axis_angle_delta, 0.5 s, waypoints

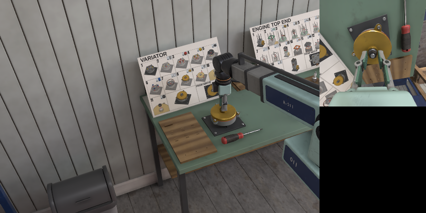R 118 -601 91, 1 0 -100, 25 97 0, 28. Base. Camera 714 546 1120, -20 -76 -62, -94 33 -11

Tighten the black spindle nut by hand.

position: 0.0 0.0 0.0; rotation: 0.00 0.00 1.00 62.5
base: 0.0 0.0 0.0
